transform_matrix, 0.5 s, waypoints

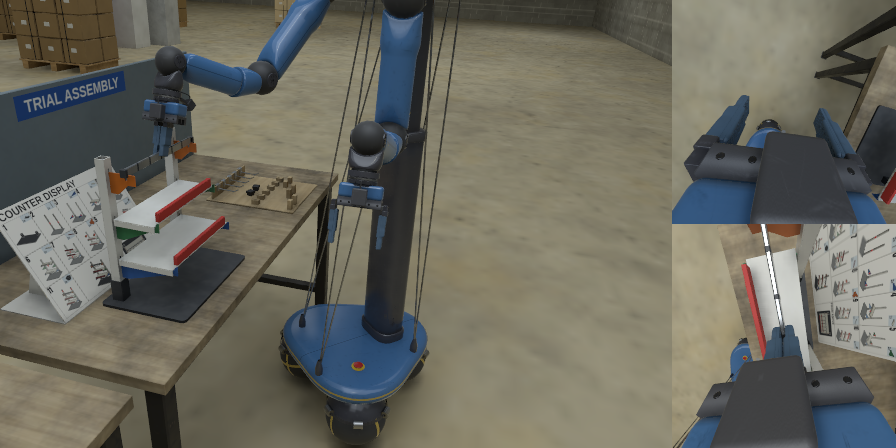R 672 45 1108, 25 23 -94, 70 -71 1, 6. L 378 513 1008, 24 25 -94, 77 -64 3, 94. Base. Camera 963 1387 1537, -47 -77 -42, -86 50 4
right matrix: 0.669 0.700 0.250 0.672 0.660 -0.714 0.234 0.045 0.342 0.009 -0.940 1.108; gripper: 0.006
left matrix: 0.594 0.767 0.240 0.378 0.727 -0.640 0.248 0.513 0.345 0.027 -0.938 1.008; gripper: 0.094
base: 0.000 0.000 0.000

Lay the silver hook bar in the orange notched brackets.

right matrix: 0.669 0.700 0.249 0.672 0.660 -0.714 0.234 0.045 0.342 0.008 -0.940 1.097; gripper: 0.000
left matrix: 0.594 0.767 0.240 0.378 0.727 -0.640 0.249 0.513 0.345 0.027 -0.938 1.008
